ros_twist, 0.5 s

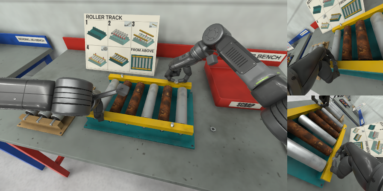R 637 -17 70, 0 1 -100, 1 100 1, 5, tips 18 33 106, 18 60 108, 6 45 63, -10 43 56, -22 42 51. L 417 239 68, 0 0 -100, -87 -49 0, 5, tips 17 -33 106, 18 -60 108, 7 -45 63, -10 -43 56, -22 -42 51. Base. Camera 165 19 454, 68 16 -71, 20 -98 -3

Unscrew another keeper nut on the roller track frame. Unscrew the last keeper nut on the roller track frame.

right_twist: {linear: {x: 0.000, y: 0.000, z: 0.000}, angular: {x: 0.00, y: 0.00, z: 0.00}}
right_gripper: {position: 0.009}
right_thumb: {thumb_x: 0.001, thumb_y: -0.017, thumb_z: 0.006}
right_index: {index_x: -0.002, index_y: 0.020, index_z: 0.007}
right_middle: {middle_x: 0.000, middle_y: 0.000, middle_z: 0.000}
right_ring: {ring_x: 0.000, ring_y: 0.000, ring_z: 0.000}
right_little: {little_x: 0.000, little_y: 0.000, little_z: 0.000}
left_twist: {linear: {x: 0.001, y: 0.000, z: 0.000}, angular: {x: 0.00, y: 0.00, z: 0.00}}
left_gripper: {position: 0.009}
left_thumb: {thumb_x: -0.002, thumb_y: 0.018, thumb_z: 0.004}
left_index: {index_x: -0.002, index_y: -0.018, index_z: 0.007}
left_middle: {middle_x: 0.000, middle_y: 0.000, middle_z: 0.000}
left_ring: {ring_x: 0.000, ring_y: 0.000, ring_z: 0.000}
left_little: {little_x: 0.000, little_y: 0.000, little_z: 0.000}
cmd_vel: {linear: {x: 0.000, y: 0.000}, angular: {z: 0.000}}
